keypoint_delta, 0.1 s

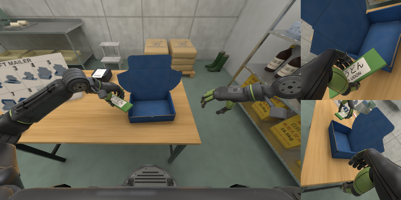R 277 369 272, -12 99 7, -85 -14 51, 52, tips 15 13 124, 21 80 126, 4 80 125, -12 81 122, -27 83 109. L -180 409 352, 0 100 -1, -57 -1 -82, 48, tips 16 -17 124, 21 -80 125, 4 -81 125, -13 -81 121, -27 -76 110. Base. Head 0 49. Camera 537, 0 75 66, 100 0 0

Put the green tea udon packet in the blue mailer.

R501500500503502498495500503t500500500i500500500m500500500r500500500 L563493510519500507481500494t502458484i499527494m500515497r500503500l500500500 B500500500
